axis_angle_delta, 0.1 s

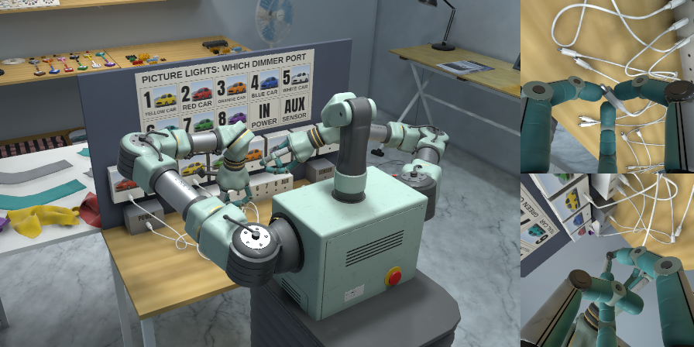R 502 -98 232, 48 72 -50, -86 29 -41, 31, tips 0 28 103, 18 11 146, -18 10 146. L 477 41 138, 21 1 -98, 98 2 21, 15, tips 0 17 132, 12 -7 132, -13 -7 132. Base. Camera -667 623 924, 76 -45 -47, -51 -86 0

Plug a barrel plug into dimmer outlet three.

right position: 0.0 0.9 -0.2; rotation: 0.86 0.09 0.51 1.0; gripper: 3.1; index: 0.0 0.0 0.0; middle: 0.1 0.0 0.0
left position: 0.8 0.1 0.6; rotation: -0.02 -0.32 -0.95 9.5; gripper: 1.1; thumb: 0.0 -0.3 -0.1; index: -0.2 0.2 -0.1; middle: 0.0 0.1 0.0
base: 0.0 0.0 0.0
